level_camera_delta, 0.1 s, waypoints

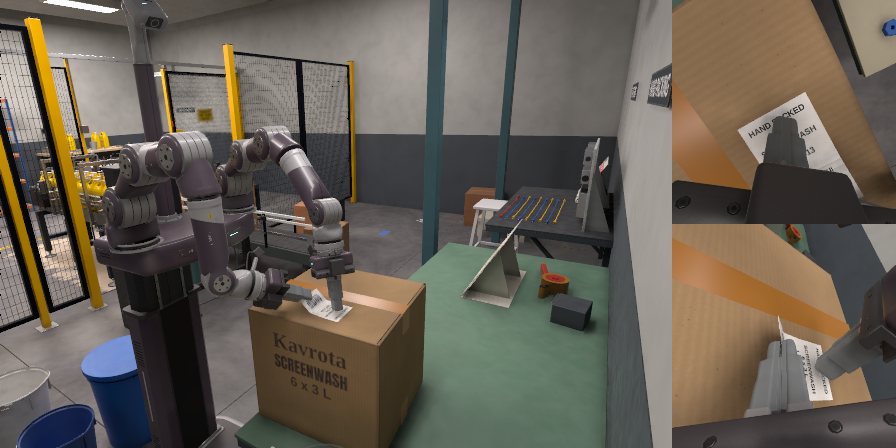R -90 447 886, 80 42 43, 57 -75 -32, 0. L -13 457 852, 9 97 -23, -94 0 -35, 0. Base. Camera 806, -1 29 96, 100 3 0

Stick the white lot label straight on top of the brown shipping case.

R499499501500500499500 L499506501 B500500500
